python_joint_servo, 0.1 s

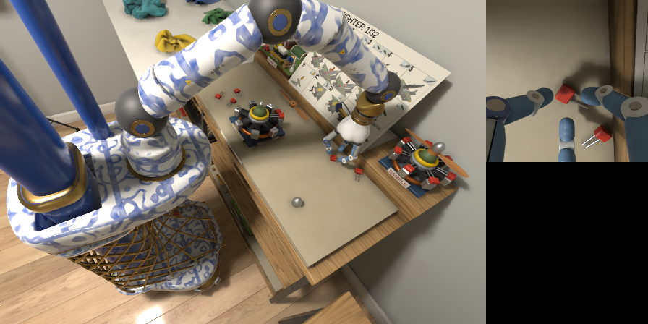R joints 14 47 -10 75 9 59 14, 589 -196 897, 0 0 -100, 76 -65 0, 35, tips 0 -25 147, 22 13 147, -22 12 147. Torso joints 518. Base. Camera 37 -445 1451, 35 49 -80, 88 -47 10
arm.servo_j([0.249, 0.816, -0.179, 1.304, 0.155, 1.036, 0.251])
arm.gripper.move(0.035)
arm.move_thumb(0.000, -0.025, 0.147)
arm.move_index(0.022, 0.013, 0.147)
arm.move_middle(-0.022, 0.012, 0.147)
torso.move(0.518)
base.move(0.000, 0.000, 0.000)

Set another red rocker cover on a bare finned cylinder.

arm.servo_j([0.245, 0.826, -0.182, 1.304, 0.159, 1.027, 0.268])
arm.move_middle(-0.021, 0.012, 0.147)
